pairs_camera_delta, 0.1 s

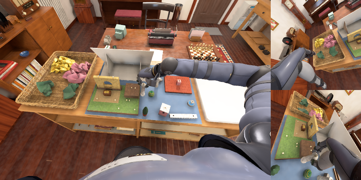R 49 -31 640, 0 56 83, -82 -48 32, 18, tips 15 29 124, 23 62 125, 6 62 125, -10 42 56, -22 41 51. L -523 -12 300, 0 56 83, 20 81 -55, 96, tips 15 12 123, 21 -106 124, 4 -106 125, -13 -107 122, -28 -104 102. Base. Head -11 56. Camera 707, 0 -56 -83

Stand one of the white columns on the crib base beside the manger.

R: position x=-25 y=+2 z=-3 grip=-15 thumb thumb_x=+1 thumb_y=+14 thumb_z=-4 index index_x=-1 index_y=-6 index_z=-2 middle middle_x=+0 middle_y=-7 middle_z=-2 ring ring_x=+0 ring_y=+0 ring_z=+0 little little_x=+1 little_y=-1 little_z=+1 | L: position x=+0 y=+0 z=+0 | base forward=+0 left=+0 turn_left=+0.0
